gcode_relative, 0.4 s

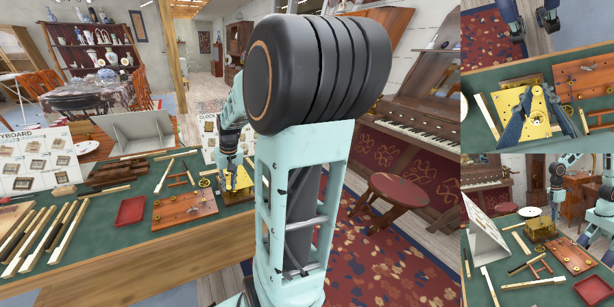R 423 -56 119, 1 0 -100, 0 100 0, 26. Base. Camera 1 103 603, 76 -30 -58, -37 -93 0

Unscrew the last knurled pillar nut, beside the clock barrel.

G91 G1 X0.0 Y0.0 Z0.0 A0.0 B0.0 C0.0 S0.2
